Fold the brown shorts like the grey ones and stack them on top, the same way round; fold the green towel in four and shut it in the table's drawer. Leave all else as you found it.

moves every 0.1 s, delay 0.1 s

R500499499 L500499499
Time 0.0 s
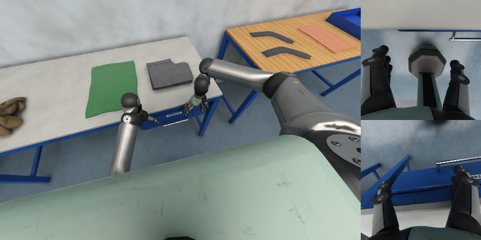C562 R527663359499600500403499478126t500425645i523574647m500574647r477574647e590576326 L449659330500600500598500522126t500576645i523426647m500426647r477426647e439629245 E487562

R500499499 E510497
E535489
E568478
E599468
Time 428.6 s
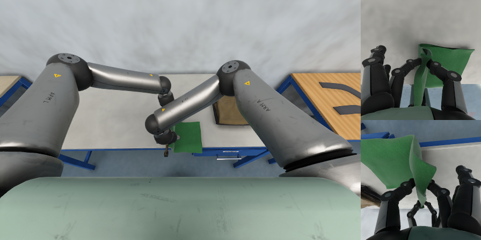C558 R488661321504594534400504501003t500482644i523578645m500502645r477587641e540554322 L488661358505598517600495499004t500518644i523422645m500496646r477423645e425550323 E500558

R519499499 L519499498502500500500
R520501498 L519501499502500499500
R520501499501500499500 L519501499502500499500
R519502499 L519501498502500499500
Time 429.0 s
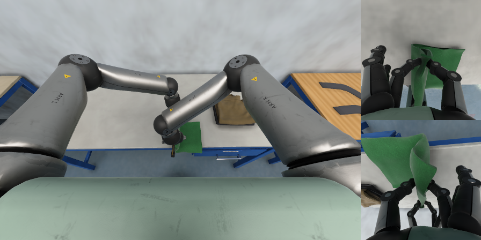C558 R496661321505594535400505501003t500482644i523578645m500502645r477587641e545551323 L496661358506598519600494499004t500518644i523422645m500496646r477423645e431551324 E500558

R517502498501500499500 L518502499502500499500
R516503498 L517503499
R515504498501500499500 L515504498501500499500
R514505499e506500500 L514504498502499499500
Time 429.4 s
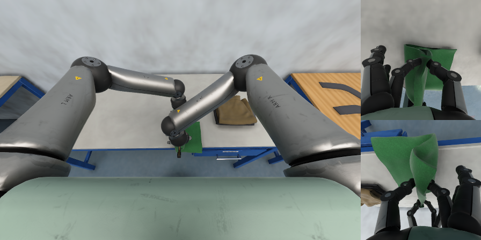C558 R504663321506593536400507501003t500481644i523578645m500502645r477587641e550552324 L505663358507597521600493499004t500518644i523422645m500496646r477423645e438554325 E500558

R513506499500500499500 L513505499
R512506499500500499500 L512506499501500499500
R511506499501500499500e511508501 L510507499501500499500
R510506499e511511499 L509507499
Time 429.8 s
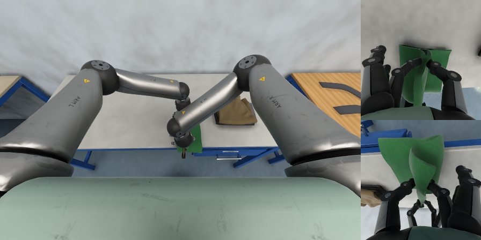C558 R510666321508593537400508501003t500481644i523578645m500502645r477587641e553553324 L510665357508597523600492499004t500518644i523422645m500496646r477423645e443557324 E500558

R509506499 L508506499502500500500
R507505499 L507504498
R504503498 L504502498
Rm500462470 L501500499
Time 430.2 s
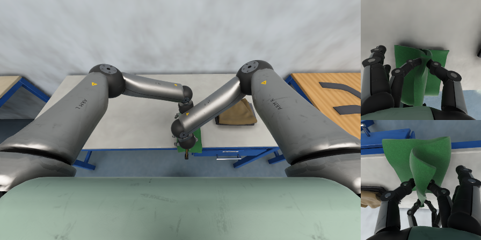C558 R513668321508593537400508501003t500481644i523578645m500502645r477587641e556556324 L513668357508597525600492499004t500518644i523422645m500496646r477423645e446559324 E500558

hold
hold
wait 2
L499499499
hold
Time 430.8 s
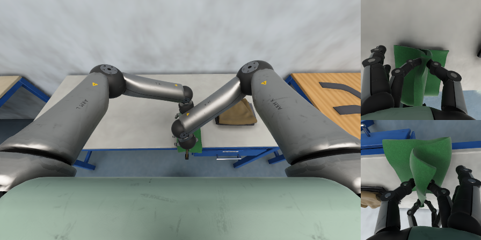C558 R513668321508593537400508501003t500481644i523578645m500502645r477587641e556556324 L513668357508597525600492499004t500518644i523422645m500496646r477423645e446559324 E500558

hold
hold
R502501499 L502501499
R504503499 L504503499
R506504499500500501500 L507504499500500501500
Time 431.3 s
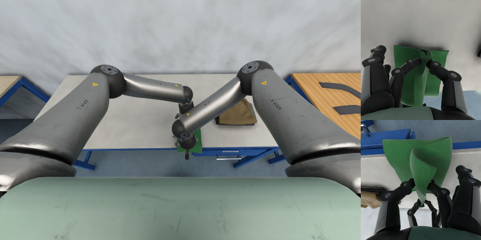C558 R513669321508593537400508501003t500481644i523578645m500502645r477587641e557556324 L514669357508597525600492499004t500518644i523422645m500496646r477423645e447559324 E500558

R508505499500500502500 L508505499500500502500
R509506499499500503500e520506498 L508506499500500503500
R508506499e523509499 L508506499
R507507499499500503500e524510497 L508507499500501502500
